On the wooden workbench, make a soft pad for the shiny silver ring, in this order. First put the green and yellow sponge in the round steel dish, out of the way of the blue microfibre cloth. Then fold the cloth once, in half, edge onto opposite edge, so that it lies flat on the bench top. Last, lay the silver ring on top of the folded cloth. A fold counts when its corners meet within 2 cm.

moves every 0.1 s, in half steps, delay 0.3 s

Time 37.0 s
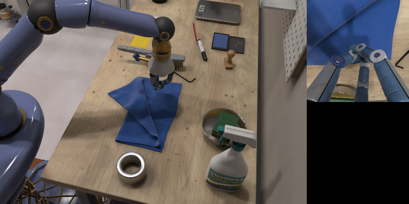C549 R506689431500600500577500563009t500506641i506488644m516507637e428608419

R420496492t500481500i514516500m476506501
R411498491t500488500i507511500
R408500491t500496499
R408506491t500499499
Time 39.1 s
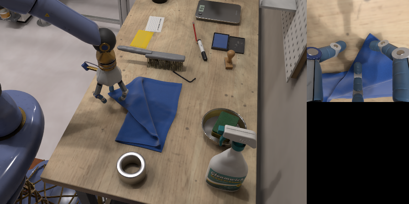C549 R462696427500600500577500564050t500467647i528517647m471517647e398586414

R500510500
R500510500
R500512500
R500500500
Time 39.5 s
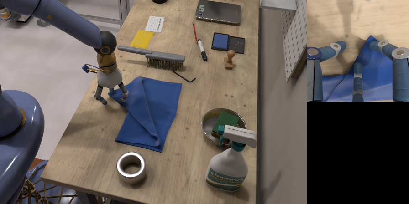C549 R462699427499600500576500565050t500467647i528517647m471517647e399586415

hold
Ri501500500
R500500500
hold
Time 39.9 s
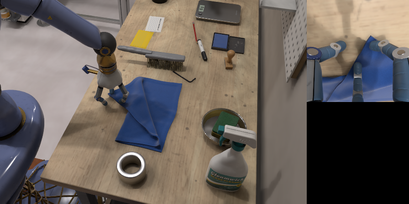C549 R462700427500600500576500565050t500467647i528517647m471516646e400586415

hold
hold
R500502500
R500504500m499501500
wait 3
Rt500504500i497499500m502499501
R504502499t500510500i492496501m507496501
R509502498t500512500i490494500m510494500
R510504497t500512500i490494500m511494500
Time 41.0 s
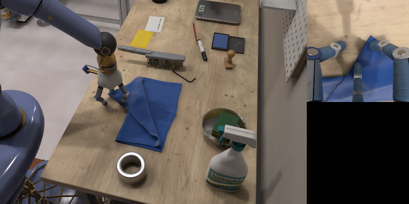C549 R462700427500600500576500565050t500467647i529516646m471516646e400586415

R509504495t500506500i495497500m505497500
R509504495t500504500i495498500m504498500
R507504496t500502499i498499499m502499499
Rt500510496i489494495m510494495
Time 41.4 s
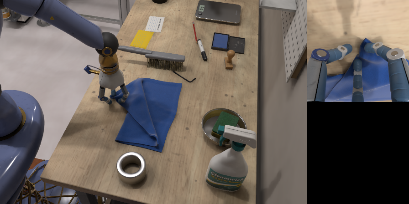C549 R464700427500600500576500565026t500481647i519510647m481511647e401587415

Rt500501500i498500501m501499501
R502502499t500505498i494497498m506496498
Rt500508496i489494494m510494494
Rt500508497i491496496m508495496
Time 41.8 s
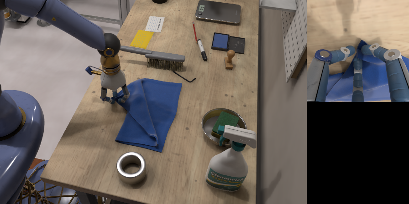C549 R465700426500600500576500565016t500485645i515508645m486508645e402587415

Rt500502500i496499499m503498499
Rt500500501i499500500m501500500
Rm500500501
Ri500501501m500500501
Rt500504498i495498498m505497498
R500502500t500515492i482490489m518490489
